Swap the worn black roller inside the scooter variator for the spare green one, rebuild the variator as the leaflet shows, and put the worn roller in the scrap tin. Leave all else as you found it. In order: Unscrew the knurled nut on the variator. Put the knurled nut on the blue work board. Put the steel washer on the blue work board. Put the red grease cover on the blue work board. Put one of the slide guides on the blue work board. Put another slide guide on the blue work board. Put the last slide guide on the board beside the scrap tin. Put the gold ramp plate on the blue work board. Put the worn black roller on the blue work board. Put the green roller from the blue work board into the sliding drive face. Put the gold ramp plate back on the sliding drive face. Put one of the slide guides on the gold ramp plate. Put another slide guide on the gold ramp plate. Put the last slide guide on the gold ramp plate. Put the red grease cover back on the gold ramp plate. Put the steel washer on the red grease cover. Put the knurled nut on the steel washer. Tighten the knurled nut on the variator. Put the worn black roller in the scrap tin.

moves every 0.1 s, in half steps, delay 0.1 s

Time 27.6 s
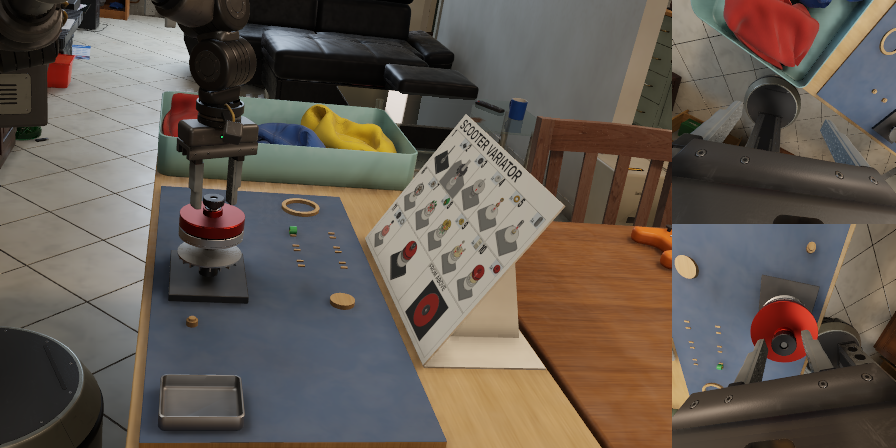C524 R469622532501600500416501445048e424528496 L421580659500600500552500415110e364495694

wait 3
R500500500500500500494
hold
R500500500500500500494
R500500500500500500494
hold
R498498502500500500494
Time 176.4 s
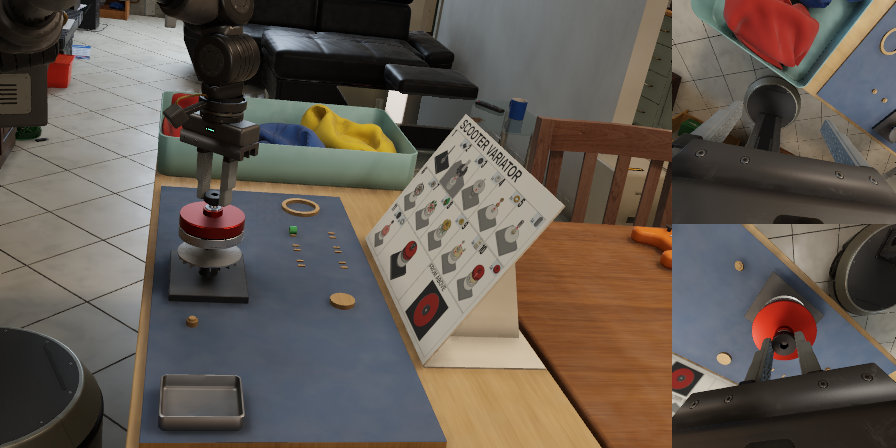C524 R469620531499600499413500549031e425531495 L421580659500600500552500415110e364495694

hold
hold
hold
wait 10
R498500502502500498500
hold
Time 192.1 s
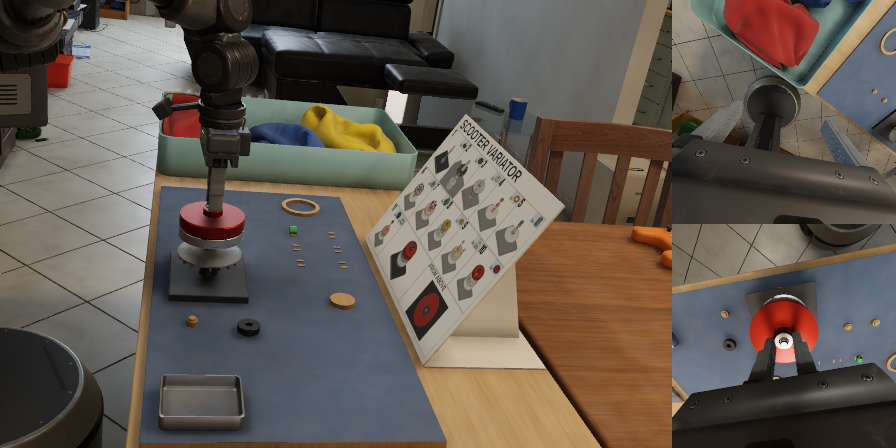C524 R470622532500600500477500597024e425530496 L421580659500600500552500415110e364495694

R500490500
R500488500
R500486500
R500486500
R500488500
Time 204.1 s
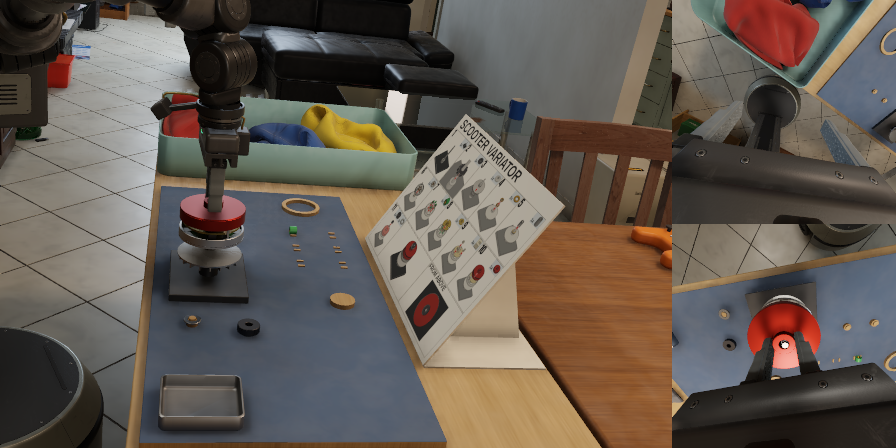C524 R469622531500600501477499597029e424532494 L421580659500600500552500415110e364495694

R500488500
R500486500
R498486500
R498488500
R498488500
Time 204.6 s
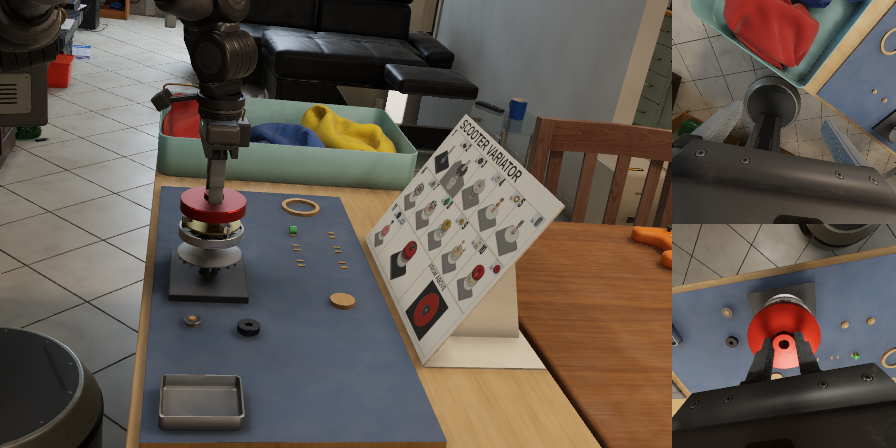C524 R469619531500600501476499597029e423529495 L421580659500600500552500415110e364495694

R500486500
R500486502
R498488502
R498488502
R500488502
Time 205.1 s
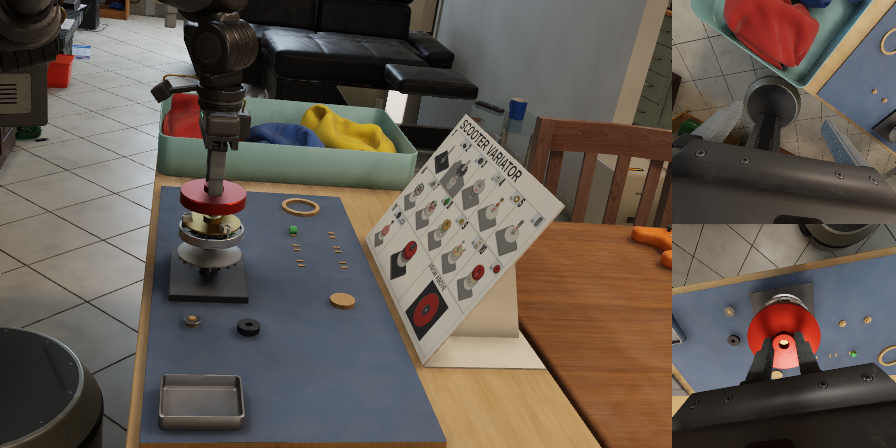C524 R469616531500600501477500597029e421527496 L421580659500600500552500415110e364495694

R502488500
R500488500
R500488500
R500490500
R500490500
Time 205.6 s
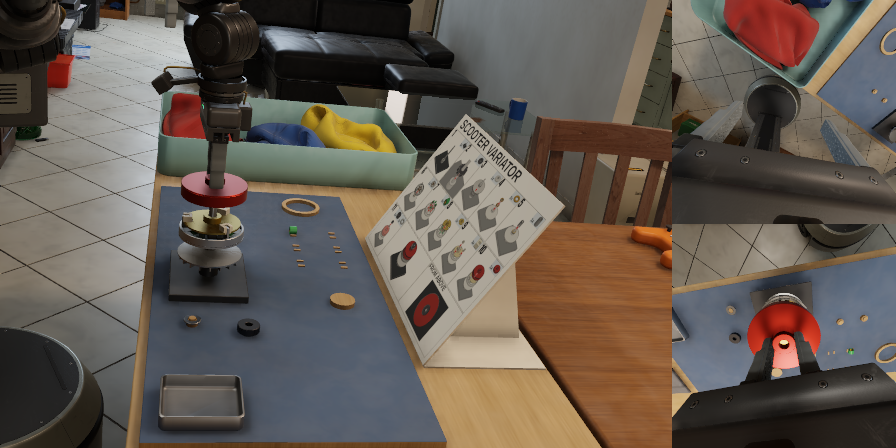C524 R469613531500600501476499597029e420525496 L421580659500600500552500415110e364495694

hold
hold
hold
R508500494
R520498486
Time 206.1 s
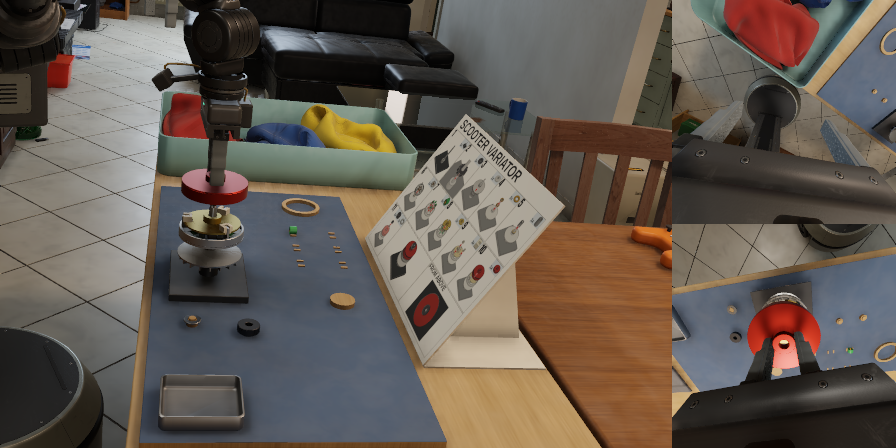C524 R469612531500600501476499597029e420524497 L421580659500600500552500415110e364495694

R528498478
R532500472
R536500470
R540500467
R546498465
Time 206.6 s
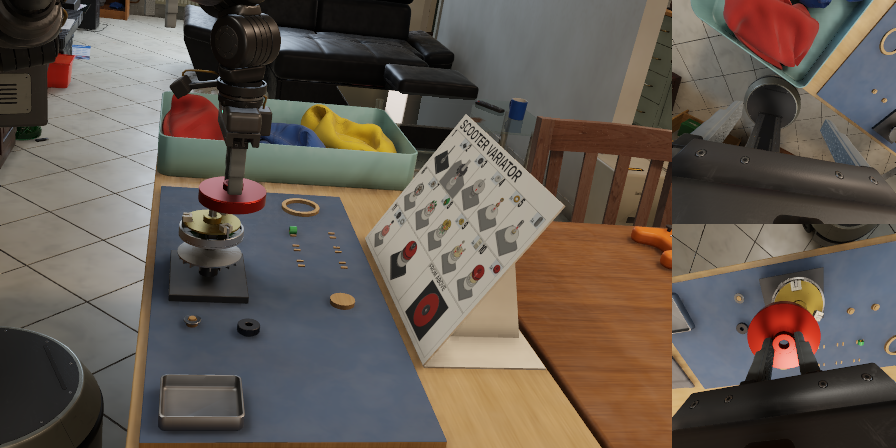C524 R478612524500600501476499597029e423525498 L421580659500600500552500415110e364495694

R548498461
R550498461
R551500459
R553500457
R555500455
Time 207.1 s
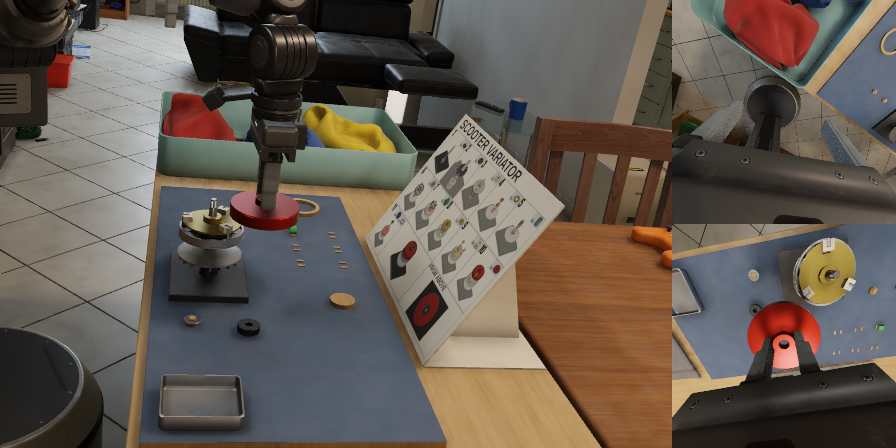C524 R491612513500600501477499597029e430526502 L421580659500600500552500415110e364495694

R557500455
R557502453
R555510453
R553520455
R547534459
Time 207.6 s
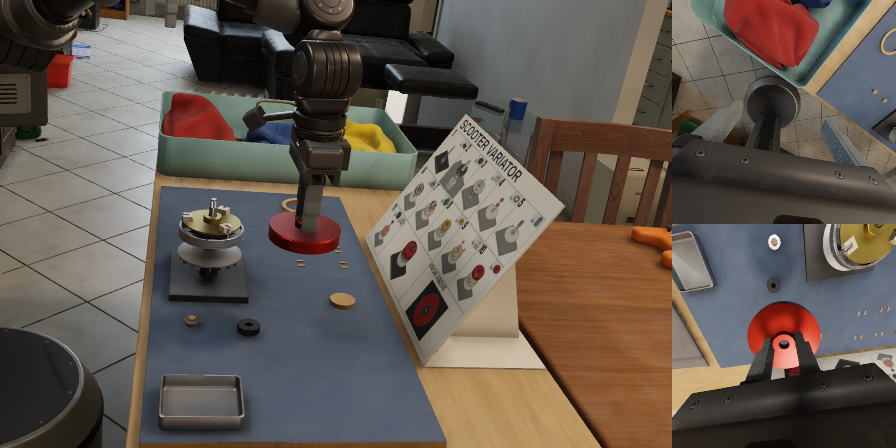C524 R506613501500600501476499597029e443529510 L421580659500600500552500415110e364495694

R540546469
R528556480
R516562488
R508564494
R502562498
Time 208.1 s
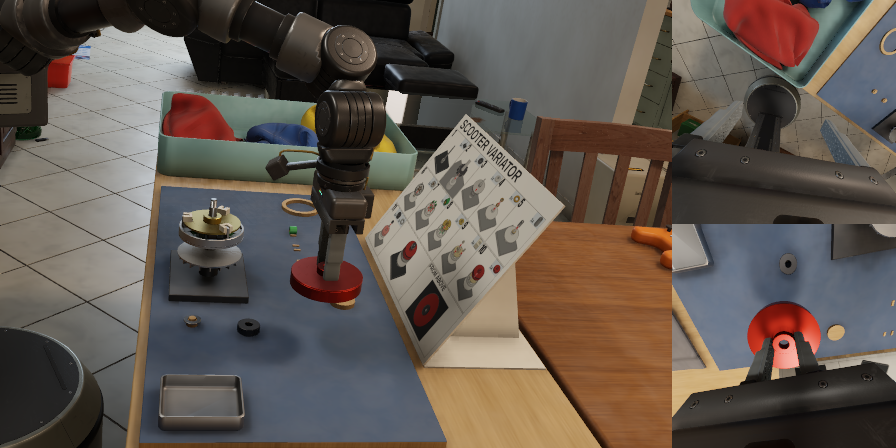C524 R514628494500600501476499597029e453540514 L421580659500600500552500415110e364495694

R500556500
R498552502
R498548500
R498544500
R500536500
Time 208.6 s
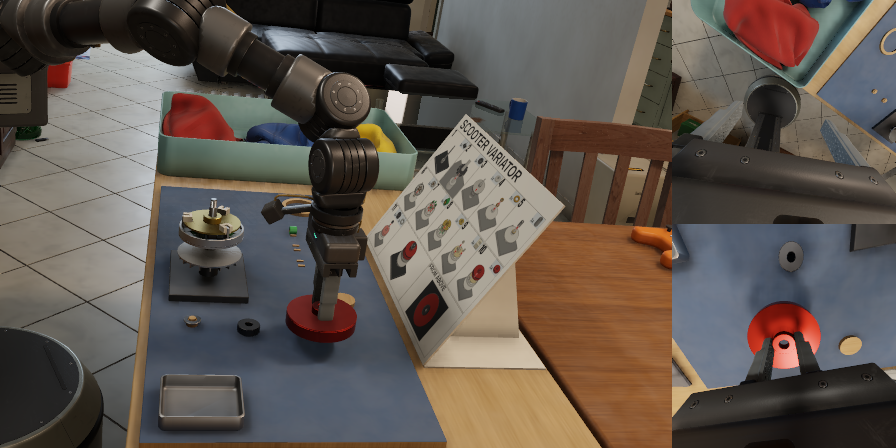C524 R514643494500600501476499597029e455549511 L421580659500600500552500415110e364495694

R500528500
R500516500
hold
hold
hold
hold
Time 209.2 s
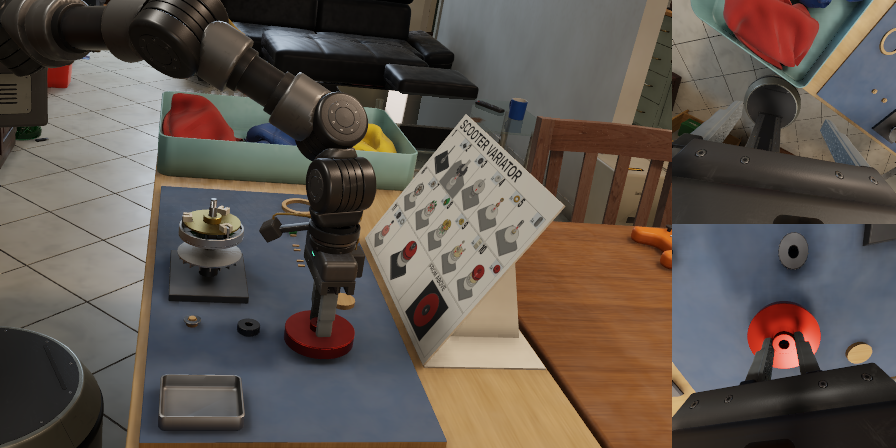C524 R514648494500600501477499597029e456553511 L421580659500600500552500415110e364495694

hold
R500500500
R500502500
hold
R500502502
R500502502
R498504500
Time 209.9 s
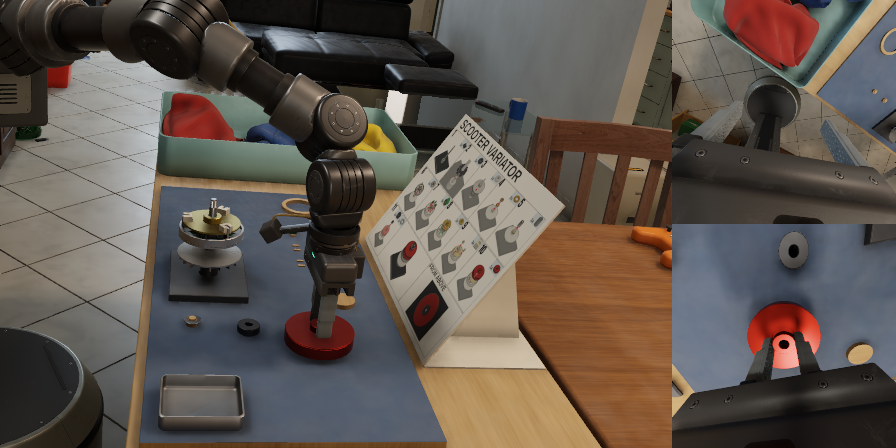C524 R514648494500600501476499597029e456553511 L421580659500600500552500415110e364495694

hold
R500502500
R500502500
R500502502
R498502502
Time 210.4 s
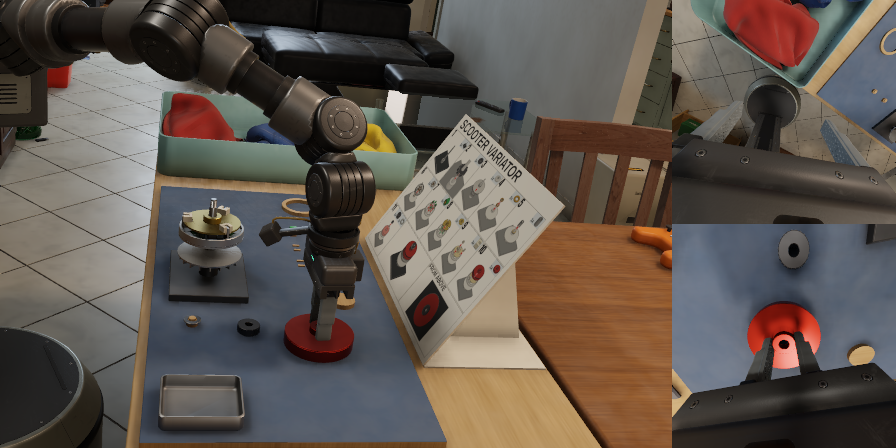C524 R514649494500600501476499597029e456554511 L421580659500600500552500415110e364495694

R498504500
R500504500
R500498500
hold
hold
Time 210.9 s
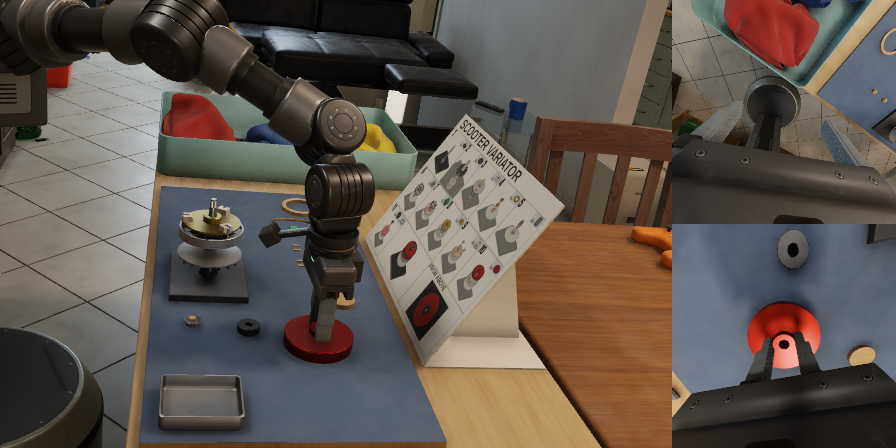C524 R514650494500600501476500597029e456554511 L421580659500600500552500415110e364495694

hold
hold
hold
R500500500500500500515
R500500500500500500513
hold
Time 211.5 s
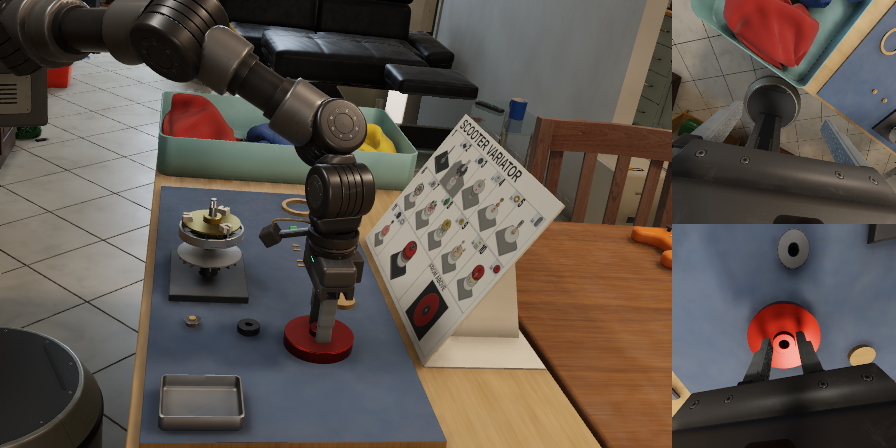C524 R514650494500600501476499597040e456554511 L421580659500600500552500415110e364495694

hold
hold
hold
R498486502
R496474502
R494464504
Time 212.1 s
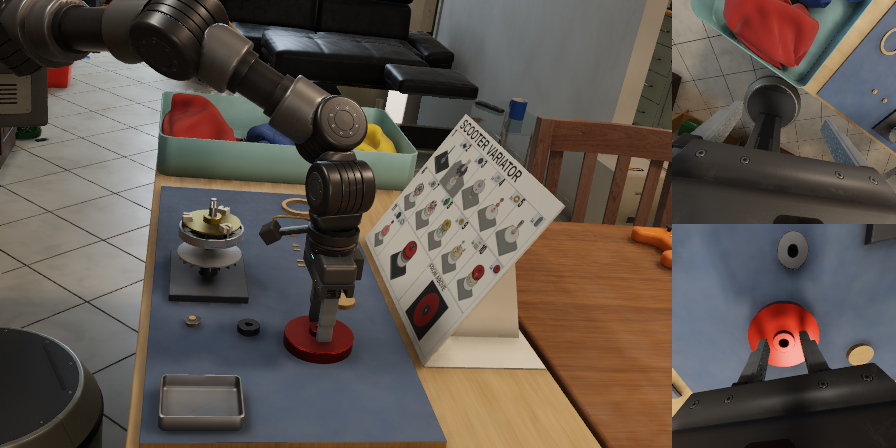C524 R514648494500600501477499597042e456553511 L421580659500600500552500415110e364495694

R494460504
R496454502
R496448502
R494444504
R492442506
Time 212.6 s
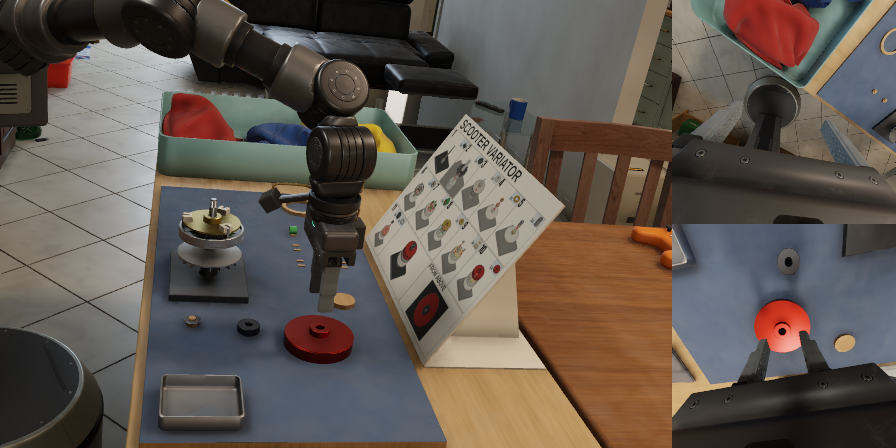C524 R513636495501600501476499597042e453547510 L421580659500600500552500415110e364495694

R492438506
R490434506500500502497
R482436510498502502500
R470444518498502500505
R454456529500502500500
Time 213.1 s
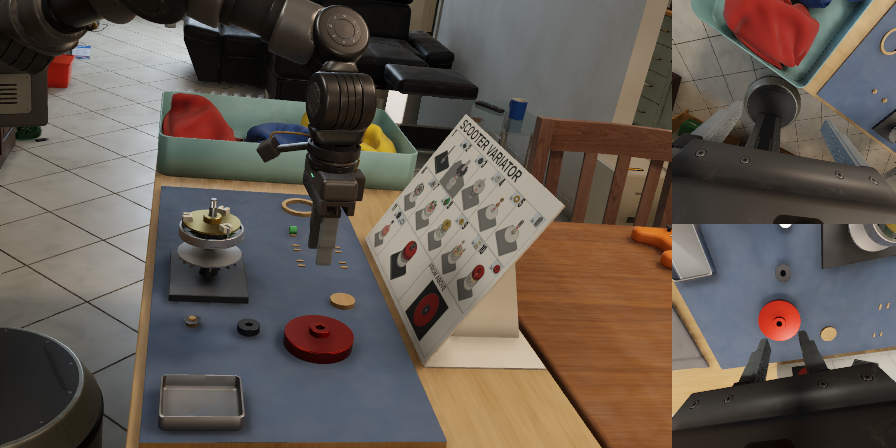C524 R510620497500600500477500597037e449536512 L421580659500600500552500415110e364495694

R444470535
R438486537
R437496541500502502495e448486465
R435498543e450476475
R435496543e452476483
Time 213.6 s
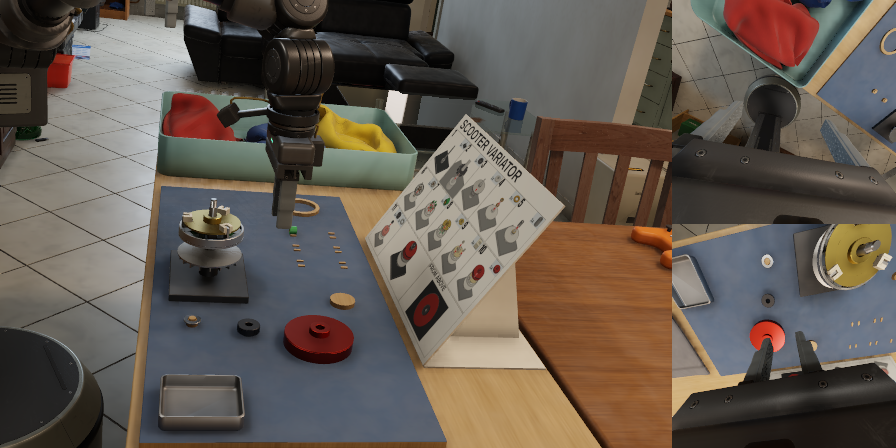C524 R495614507501600500479500598032e435530502 L421580659500600500552500415110e364495694

R433496543502502502500
R435496541502502500496
R439496541
R438498539500502502500
R440498537
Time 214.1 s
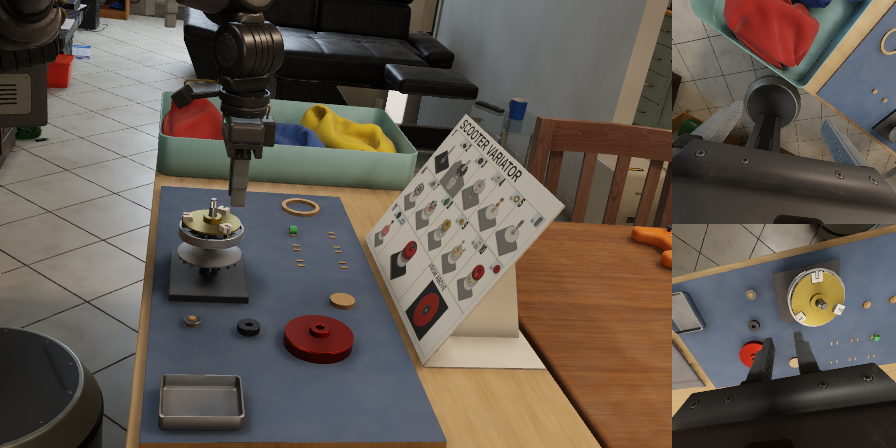C524 R477613518501600500480500598028e422527496 L421580659500600500552500415110e364495694

R442496535
R444496535e472490492
R448500533502502500500
R458516529
R470530520
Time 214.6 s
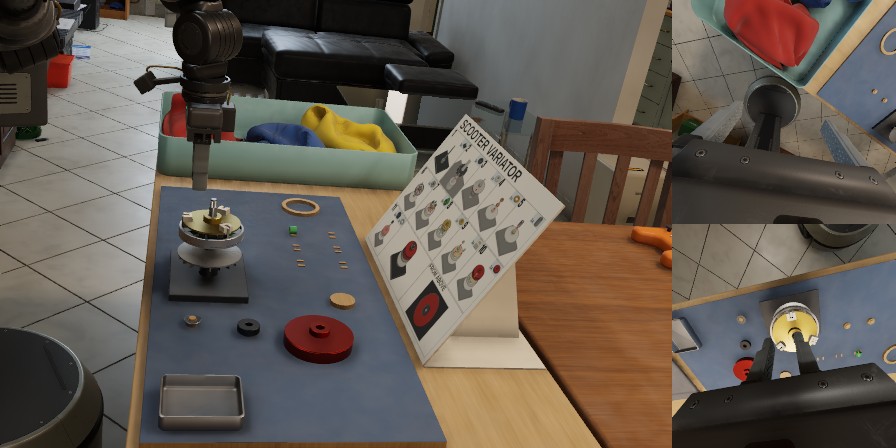C524 R463613527501600500481500598028e414525493 L421580659500600500552500415110e364495694

R484540512500500502500
R496542506
R500538502
R500530502
R500516502
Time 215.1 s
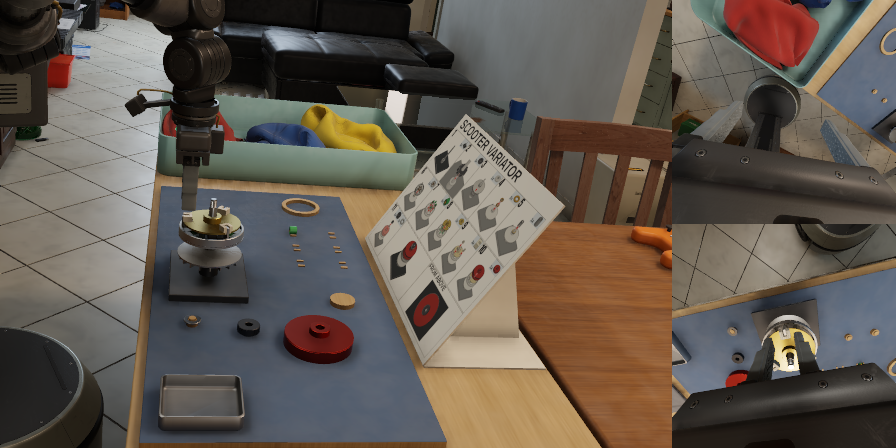C524 R460623530500600500482500598028e417531491 L421580659500600500552500415110e364495694

hold
hold
hold
R500504500500500500503
R498508500500500500497
R498512500
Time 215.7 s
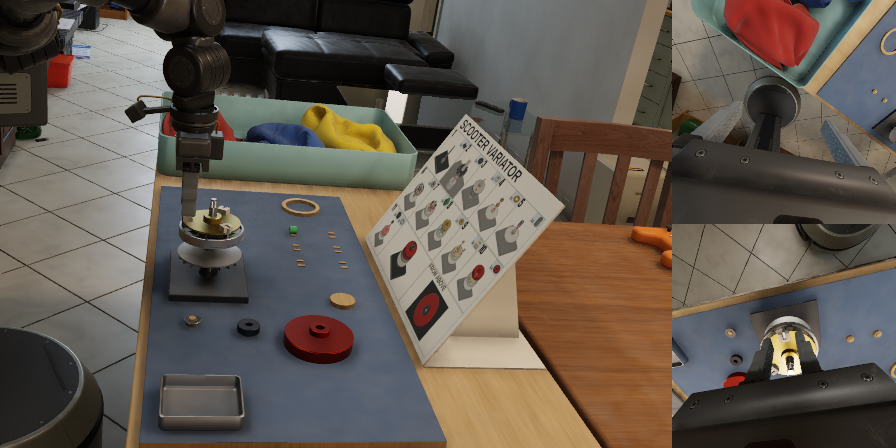C524 R460625530500600500481500598031e418532491 L421580659500600500552500415110e364495694

R500512500500500500497
R500512500
R500510500
R500506502
hold
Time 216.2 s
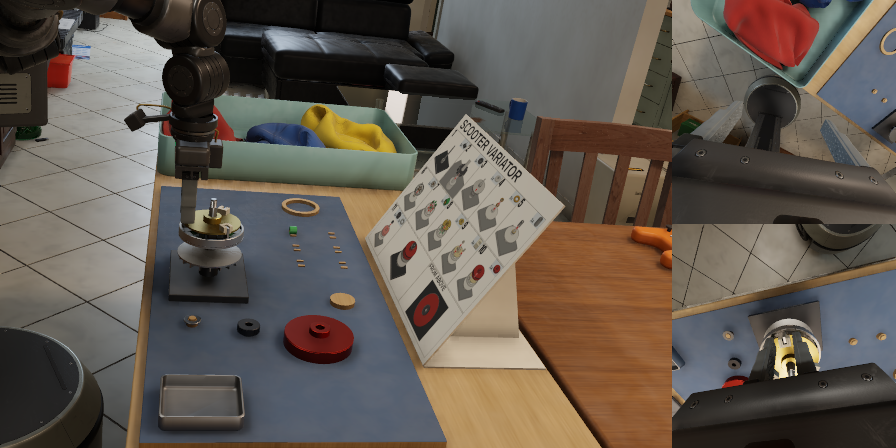C524 R460628530500600500481500598024e419534490 L421580659500600500552500415110e364495694

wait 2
R500500500500500500497
R500502502
hold
R498500500500500500497
hold
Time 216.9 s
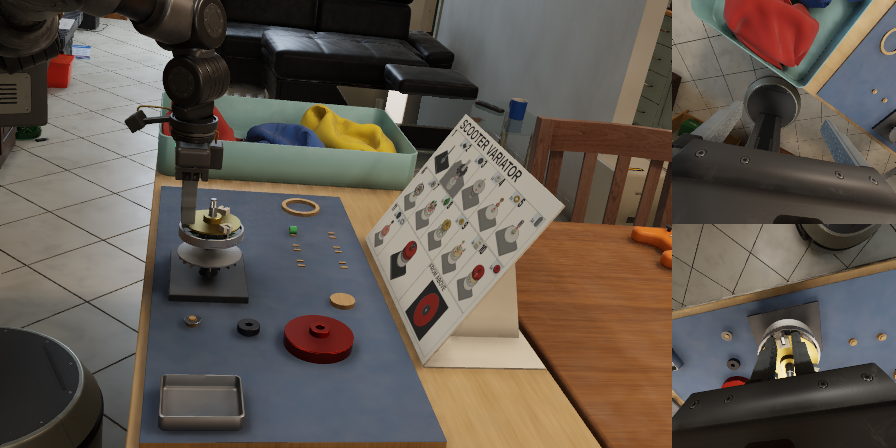C524 R460629530500600500481500598021e420535490 L421580659500600500552500415110e364495694

R500498500500500500497
hold
R500500502500500500497
hold
hold
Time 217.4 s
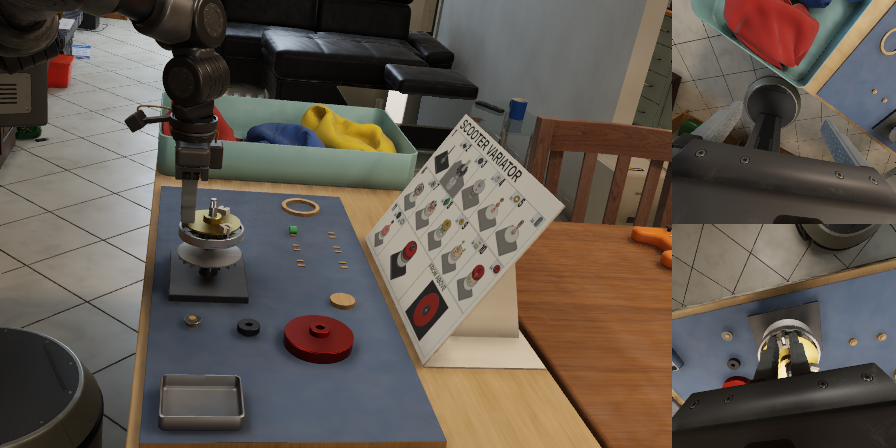C524 R460629530500600500482500598015e420535490 L421580659500600500552500415110e364495694

hold
R500498500
R500496498
R500492498
R500490500
R500490500
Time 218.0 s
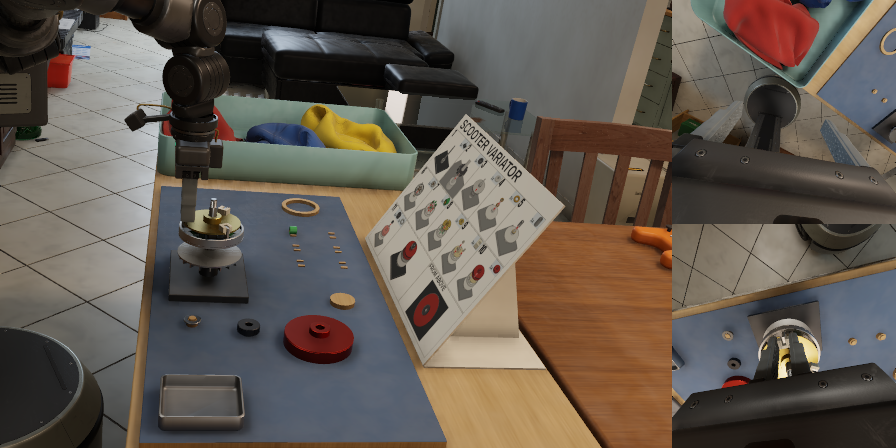C524 R460628530500600500482500598015e419534490 L421580659500600500552500415110e364495694

R500490500
R500490502
R500490502
R498490500
R498492500
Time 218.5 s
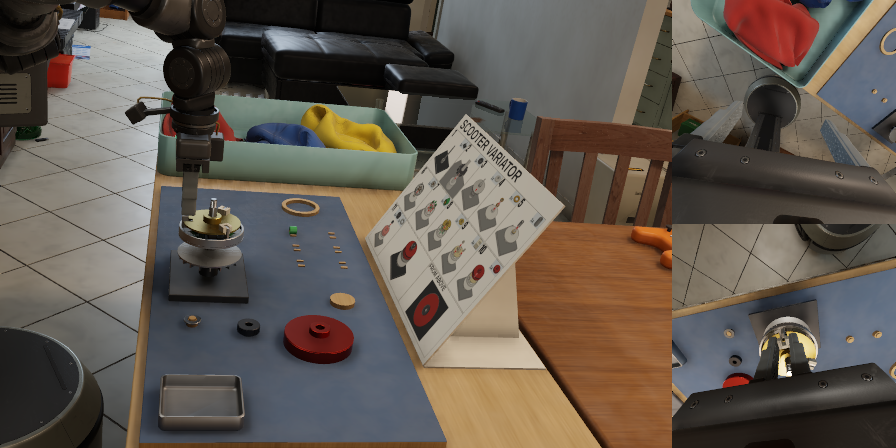C524 R460625530500600500481500598015e418533491 L421580659500600500552500415110e364495694

hold
R500498500
hold
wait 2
R502496486
R506492472
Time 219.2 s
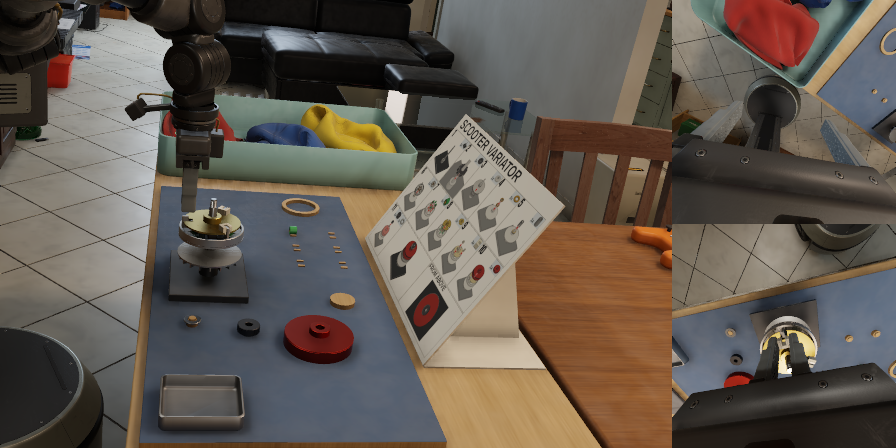C524 R460624530500600500482500598015e418532491 L421580659500600500552500415110e364495694

R508490462
R511490454
R515492446
R517494442
R519498436
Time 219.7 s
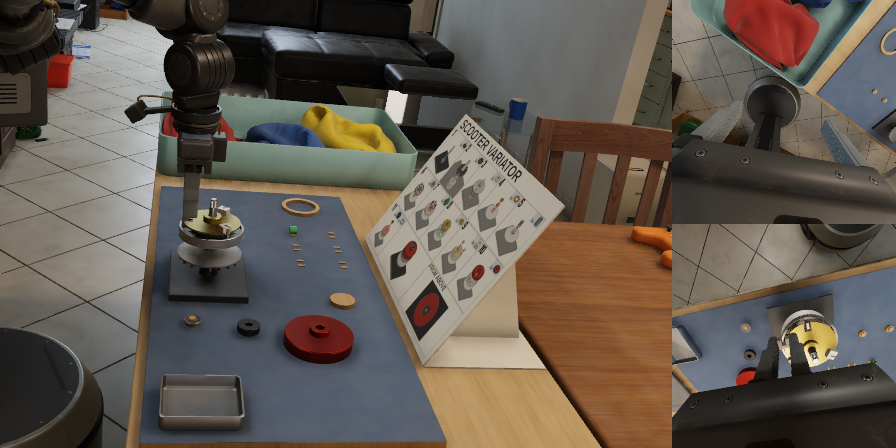C524 R462622519500600501481499598015e413530490 L421580659500600500552500415110e364495694

R521502432
R521506428
R521506426
R521508426
R521512424
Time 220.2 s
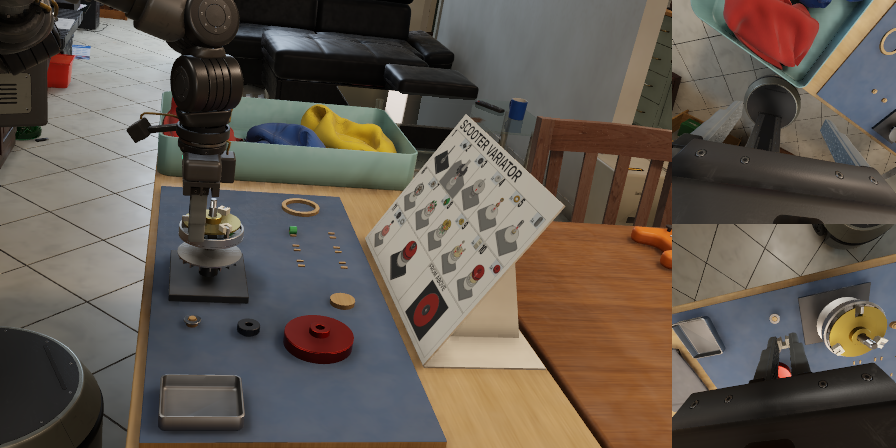C524 R468623500500600501481499598015e411531489 L421580659500600500552500415110e364495694

R519524432
R517540442
R512556462
R508564482
R504566496
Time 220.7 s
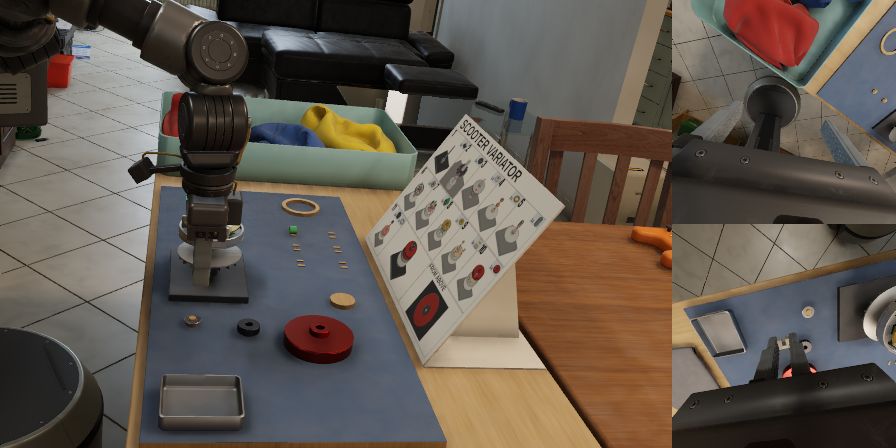C524 R472631484500600501481499598015e415536487 L421580659500600500552500415110e364495694

R500562500
R500554500
R500548498
R500542500
R500534500
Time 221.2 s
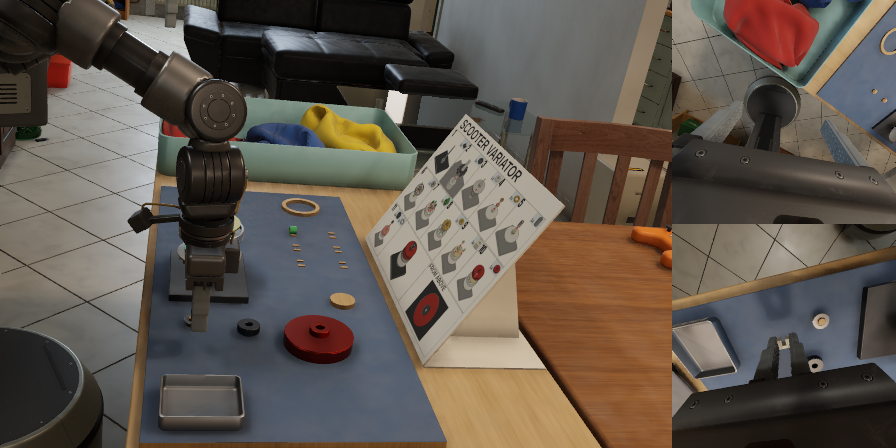C524 R473647483500600501481499598015e419546485 L421580659500600500552500415110e364495694

R500520502
hold
hold
hold
hold
hold
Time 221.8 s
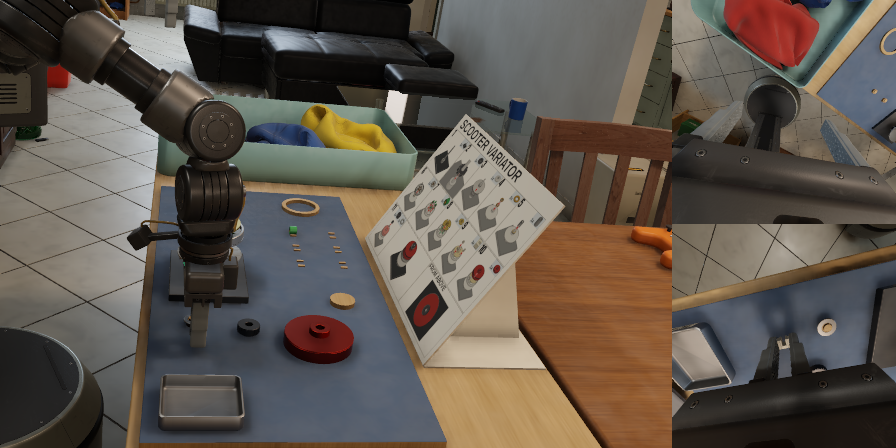C524 R473652483500600500482500598015e421548485 L421580659500600500552500415110e364495694

hold
R498500500
R498502500
R500504500
hold
R498502500
R498502500
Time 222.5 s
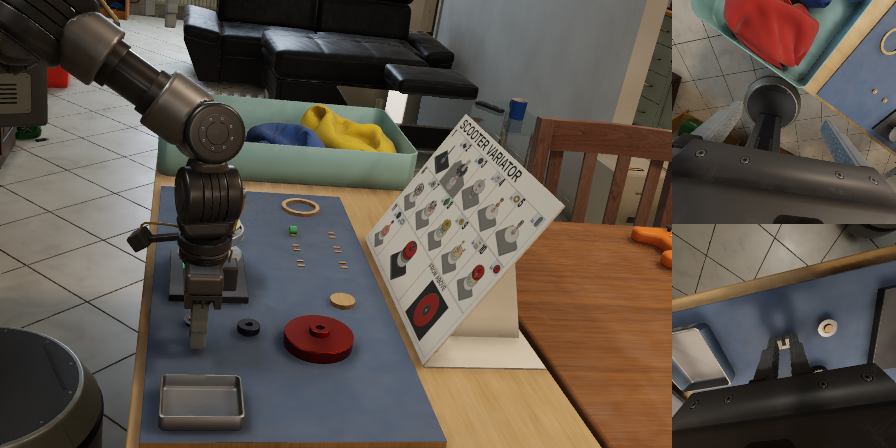C524 R473653483500600500482500598015e421549485 L421580659500600500552500415110e364495694

R500502500
R500504500
hold
R500502500
R500502500
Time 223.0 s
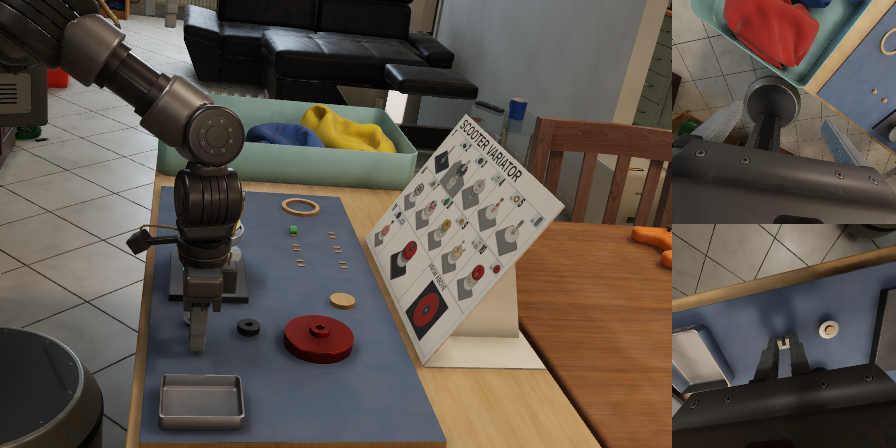C524 R473654483500600500482500598015e421549485 L421580659500600500552500415110e364495694

hold
R500502502
R500500500
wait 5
R498500502500500500512
hold
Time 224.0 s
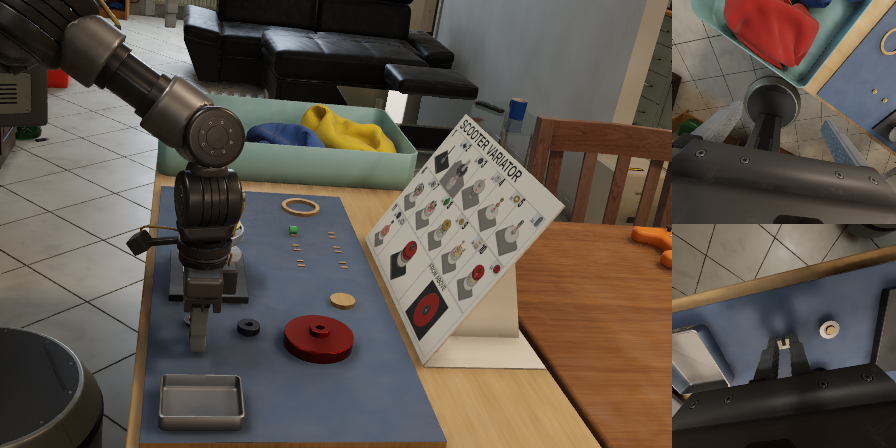C524 R473654483500600500482500598015e421549485 L421580659500600500552500415110e364495694

R500500500
hold
hold
hold
R500486500
R498474500
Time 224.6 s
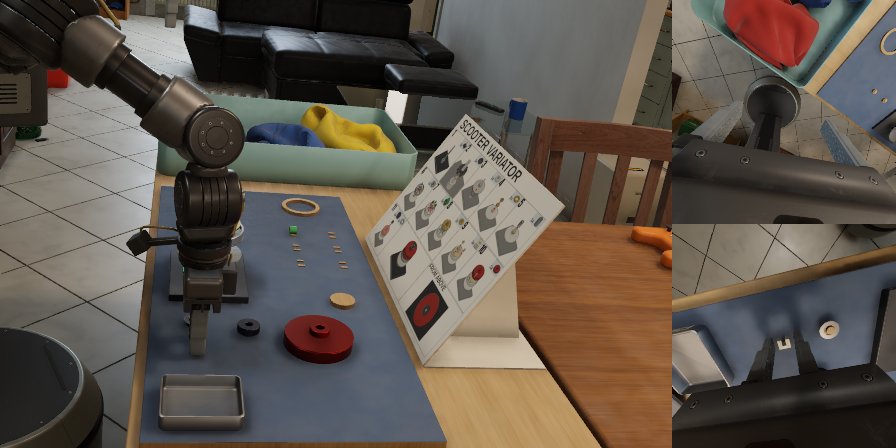C524 R473654483500600500482500598027e421549485 L421580659500600500552500415110e364495694

R498464500
R500458500
R500454500
R500450500500498500500
R498446502500492500500
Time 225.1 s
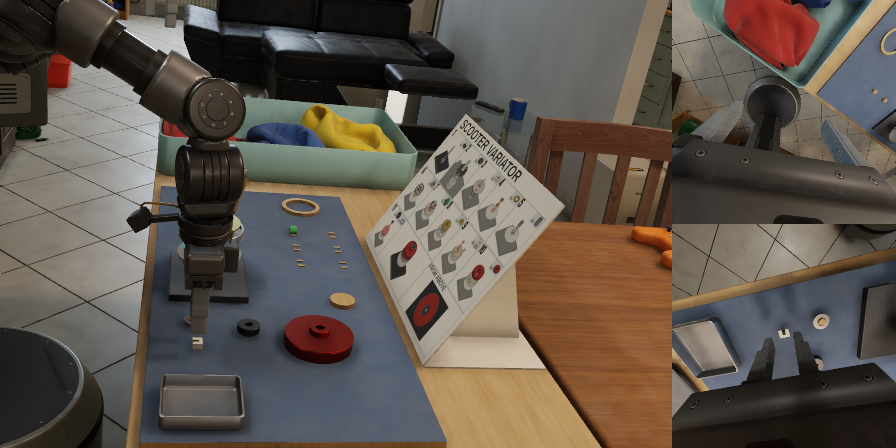C524 R473644483500600500481500598027e418544486 L421580659500600500552500415110e364495694

R498440502500484500500
R500436500500476500500
R500434500500474500500
R498436508500474500500
R498436520500474500500
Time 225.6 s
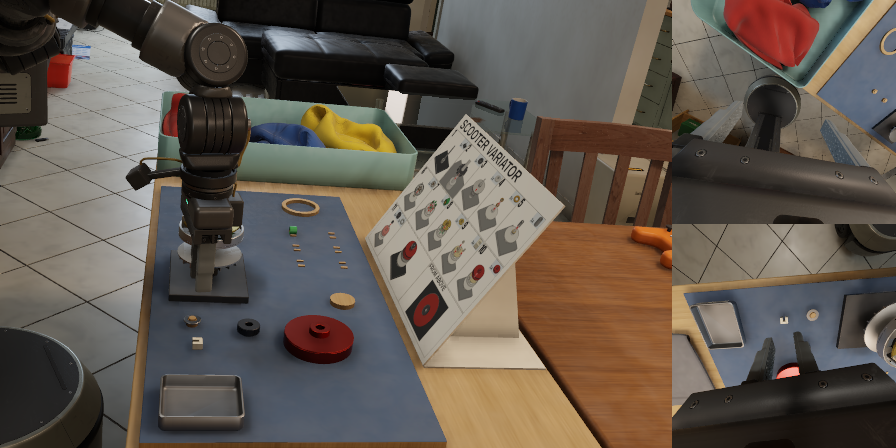C524 R472628483500600500466500594027e415534488 L421580659500600500552500415110e364495694

R498446538500472500500
R501460554500472500500
R501476568500474502500
R499488574500474502503
R497492576502474500500
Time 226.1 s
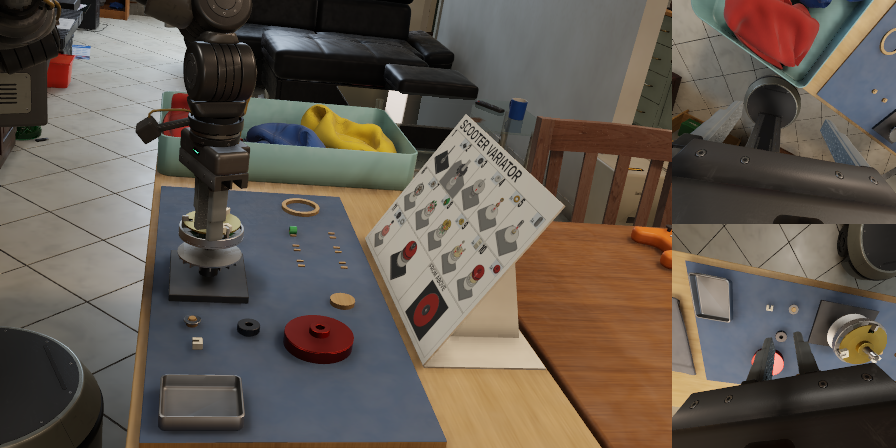C524 R473615494500600500443500582027e413525493 L421580659500600500552500415110e364495694

R497492576502474500500
R499492576500474500497
R501494576500474500500
R501494574502474500500
R499492570502472500500e518486520
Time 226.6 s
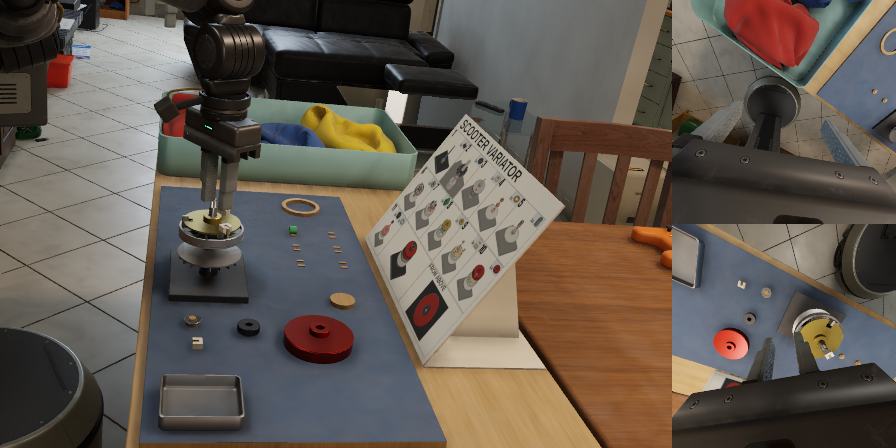C524 R473614515500600499425501566027e417523496 L421580659500600500552500415110e364495694

R499494568502472500500
R499494566502474500500
R501498562500474500503
R501502558500474500500
R499518546502478500500
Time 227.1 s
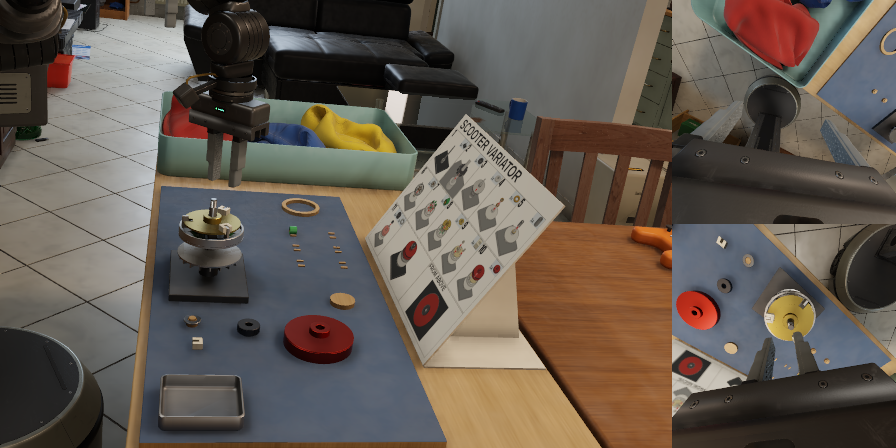C524 R473612533500600500411500545027e423520502 L421580659500600500552500415110e364495694

R498532532502484500497
R498542516500490500500
R500542506
R500536502
R500530500
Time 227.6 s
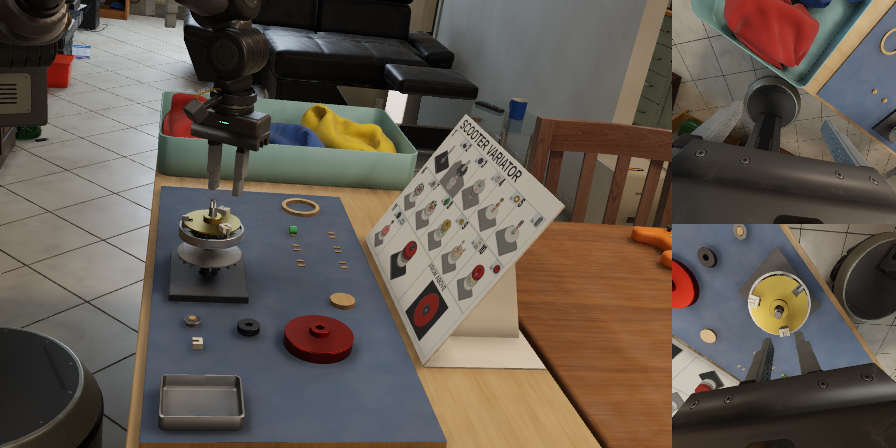C524 R473621540500600500406500533030e430524504 L421580659500600500552500415110e364495694

R500522500
R498518500
R500514500
R500510500
R500506502
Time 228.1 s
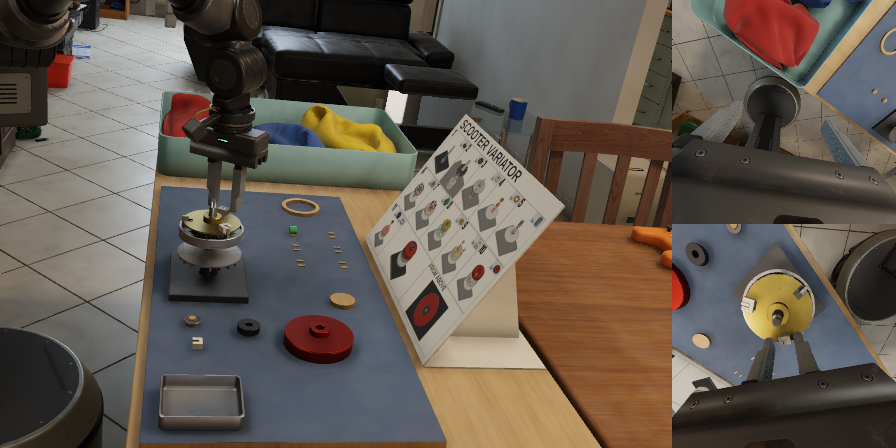C524 R473627540500600500406500533027e433528503 L421580659500600500552500415110e364495694

R500504502500500500503
hold
hold
R498500500500500500497
hold
